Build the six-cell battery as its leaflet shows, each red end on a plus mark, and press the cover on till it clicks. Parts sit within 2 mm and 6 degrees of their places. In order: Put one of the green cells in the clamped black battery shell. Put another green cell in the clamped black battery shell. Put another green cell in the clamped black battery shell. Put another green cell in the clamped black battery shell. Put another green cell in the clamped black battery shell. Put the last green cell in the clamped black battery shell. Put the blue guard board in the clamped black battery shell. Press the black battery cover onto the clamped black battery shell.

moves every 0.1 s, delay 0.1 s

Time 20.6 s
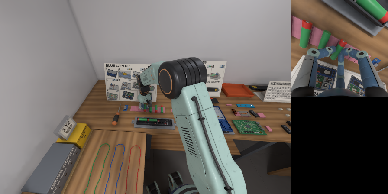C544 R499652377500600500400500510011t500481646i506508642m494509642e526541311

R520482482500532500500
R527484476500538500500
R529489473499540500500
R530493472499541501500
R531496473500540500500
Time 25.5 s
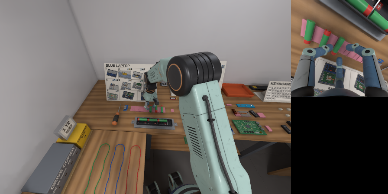C544 R509648377500600500400500506040t500472647i524514647m476514646e531536308

R500500500
hold
hold
R500503500
R500507500
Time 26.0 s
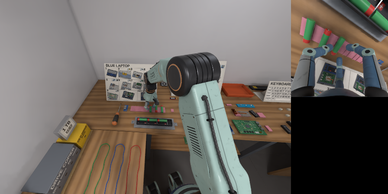C544 R509649377500600500400500505040t500472647i524514647m476514646e531537309

R500510500
R500511500
R500509500
R500506500
hold
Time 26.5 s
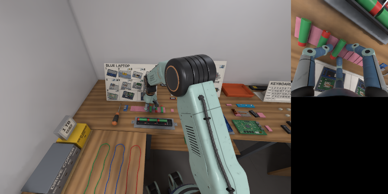C544 R509654377500600500400500506040t500472647i524514647m476514646e530539310

hold
Rt500506500i495497500m505498500
Rt500512500i490494500m510495500
Rt500511500i490494500m510494500
Rt500502499i497498499m503498499
Rt500506496i493496495m506496496
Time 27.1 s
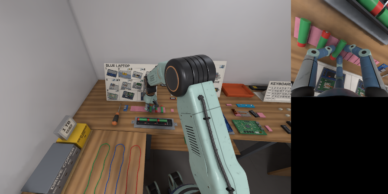C544 R509654377500600500400500506024t500479648i516510647m483510647e530539311

Rt500512493i487491491m512492491
Rt500515492i486490490m515491490
Rt500516492i489490493m512491493
Rt500515493i491491494m509491495
hold
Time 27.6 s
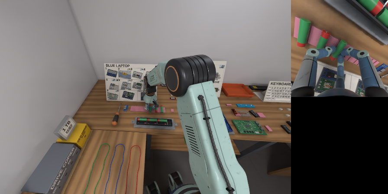C544 R509654377500600500400500506012t500481645i507508641m493509641e530539311

hold
R499494499500503500500
R498487496500508500500
R495482488500520500500
R491481480500532501500
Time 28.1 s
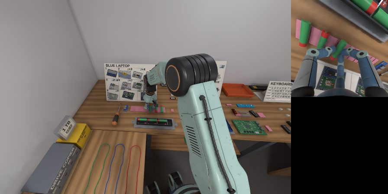C544 R509651376500600500401500511011t500481645i506508642m493508642e530537309

R487484474500539501500
R486489471500540500500
R486493470499541500500
R486496470499541500500
R485499470499541500500
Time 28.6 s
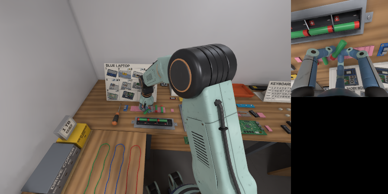C544 R502644363500600501431500573011t500481645i506508642m493508642e530528299

R486501471500541501500
R488504476500537501500
R491505481499531501500
R494506488499521500500
R497505494500512500500
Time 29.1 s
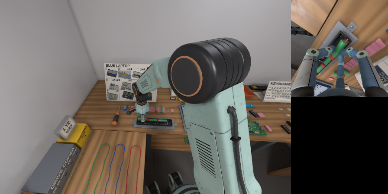C544 R496645348500600500495500600011t500481645i506508642m494508642e528524292

R499503498500505500500
hold
hold
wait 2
R500502500500500499500
R500504500500500498500
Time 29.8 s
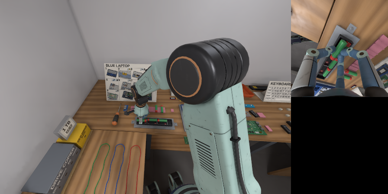C544 R495647347501600500506500600011t500481645i506508642m494508642e528525292

R500505500500500498500
R500506500
R500505500500500499500
R500503500i492492494m507492494
Rt500509496i498495498m502495498
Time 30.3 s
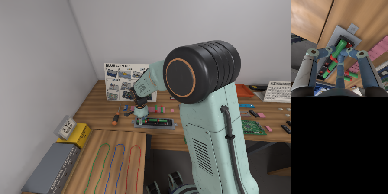C544 R495649347503600500506500600011t500481645i506508642m494508642e526526293

Rt500499499i509501502m491501502
Rt500492501i516506504m484506504
Rt500491501i517506504m483506504
Ri515506504m487505504
Rt500498501i512506504m490505503
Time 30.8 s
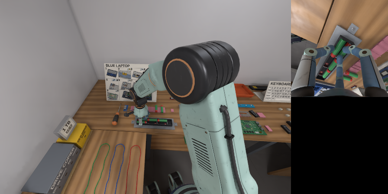C544 R495649347504600500506500600028t500475646i517510644m482511644e526526294

Ri511506503m491505502
Ri510507503m492505502
Ri510507504m493506503
Ri509508504
Ri509508504
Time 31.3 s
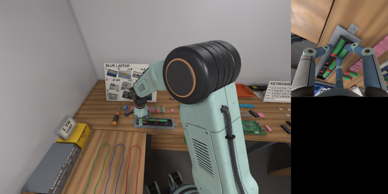C544 R495649347504600500506500600039t500472647i523511645m475513646e526526293

Ri509509503m496504502
hold
Ri508509503m497503501
R501503502499499500500i508509503
R502499503499496500500i508510503m498502501
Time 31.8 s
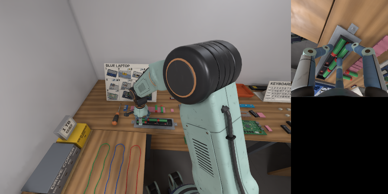C544 R495649347504600500506499600041t500472647i524512646m474515647e526526293

R504493506500492500500
R510490513500480500500m502499500
R516489519500468500500i497497500m503497499
R521492524500463500500i493494498m503497499
R524495528500460500500i493493498m502498499
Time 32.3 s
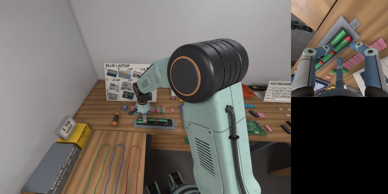C544 R499645352503600501476500597048t500472647i531521649m474516648e529525293

R525499529499459500500
R525501529499460500500
R525504529500460500500m501500500
R524506528500460500500
R520508523500463500500
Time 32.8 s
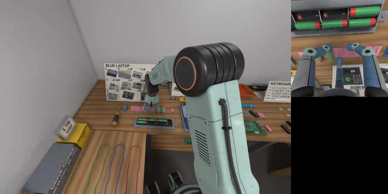C544 R513644368501600501415500553040t500472647i525514647m475514647e533529301

R516508518500469500500
R510507511500479500500
R505507506500488500500
hold
hold
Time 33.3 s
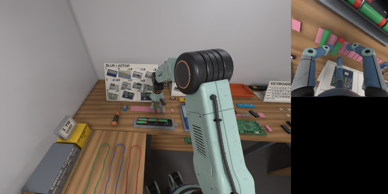C544 R520648376499600500400500506040t500472647i524514647m476514647e535534308

hold
R500500500
hold
hold
R500504500
R500507500
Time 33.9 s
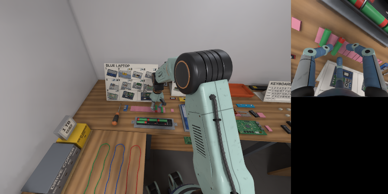C544 R520649376500600500400500506040t500472647i524514647m476514647e535534308

R500510501
R501511500
R501509500
R500506500
hold
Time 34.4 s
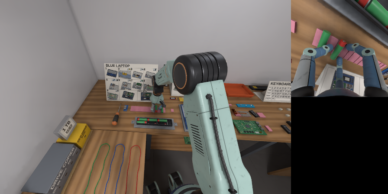C544 R520654377500600500400500506040t500472647i524514647m476514647e535537310

hold
Rt500507500i494497500m505497500
Rt500512500i489494500m511494500
Rt500503499i497498499m503498499
Rt500507497i491495496m509495496
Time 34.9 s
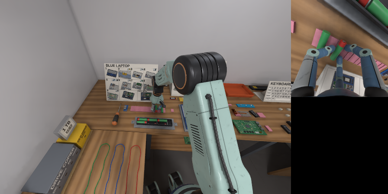C544 R520654377500600500400500506026t500479648i518511647m482511647e535537310

Rt500512494i486492492m513492492
Rt500516492i482489489m518489489
Ri488490492m512490492
Rt500516493i491491494m510491494
hold
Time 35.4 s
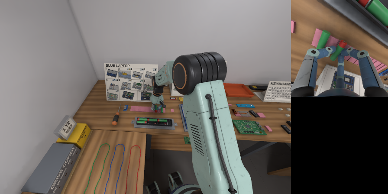C544 R520654377500600500400500506012t500481646i507509642m493509641e535537310

hold
R500494498500497500500
R499487495500491500500
R496482486500480499500
R494481478500469499500
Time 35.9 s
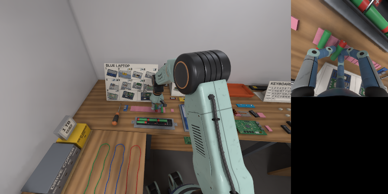C544 R520650375500600500400500496011t500481646i507509642m494509642e535535308

R493485471500462500500
R492489468500460500500
R491493466500459500500
R491496466500459500500
R492499466499459500500
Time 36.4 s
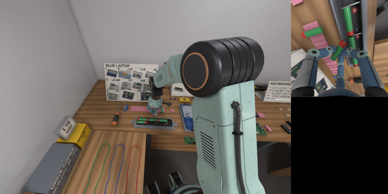C544 R516644358500600501429500430011t500481646i507509642m494509642e535525296

R492501468499461499500
R493504473500464500500
R495506478500469500500
R497506487500479500500
R498505494499489500500
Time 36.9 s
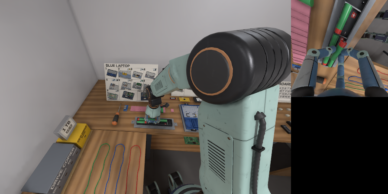C544 R512646343500600501487501401011t500481646i507509642m494509642e535520287

R499503497499496500500
hold
R500500500
hold
hold
R501501501500500501500
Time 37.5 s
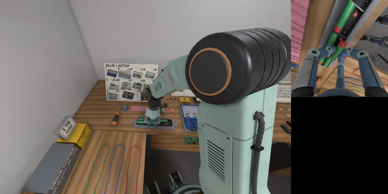C544 R512647342500600500494500400011t500481646i507509642m494509642e535520287

R501503503
R501504503
R501505502500501501500
R501504501
R500503500t500515493i492491494m508492494
